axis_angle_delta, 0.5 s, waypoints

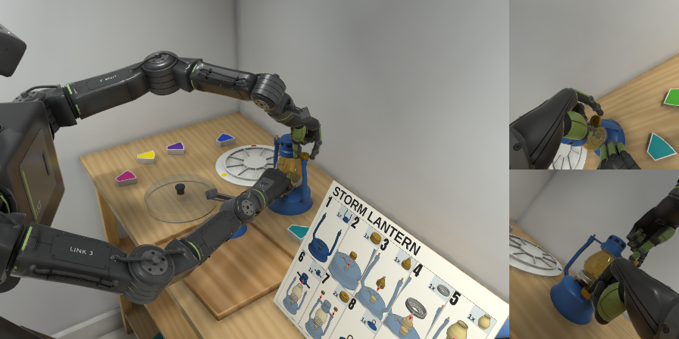R 620 216 68, 43 55 -72, 45 56 70, 0, tips 21 44 81, 17 48 125, 6 44 74, -10 40 66, -22 38 60. L 679 199 185, 0 0 -100, -82 -57 0, 3, tips 0 -34 125, 30 -60 125, 7 -44 72, -10 -41 64, -22 -40 57. Base. Camera 482 -962 870, 5 85 -53, 100 -7 -2

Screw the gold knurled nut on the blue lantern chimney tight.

right position: 0.3 -0.4 -1.7; rotation: -0.79 0.43 -0.43 1.6; thumb: 0.0 0.0 0.0; index: 0.2 -1.3 -0.5; middle: 0.0 0.0 0.0; ring: 0.0 -0.1 0.0; little: 0.0 0.1 0.0
left position: 0.1 0.2 -0.2; rotation: -0.68 0.14 -0.72 0.1; gripper: 1.3; thumb: 1.6 0.5 -0.1; index: -1.5 -0.7 0.0; middle: 0.0 0.0 0.1; ring: 0.0 0.0 0.0; little: 0.0 0.0 0.0
base: 0.0 0.0 0.0
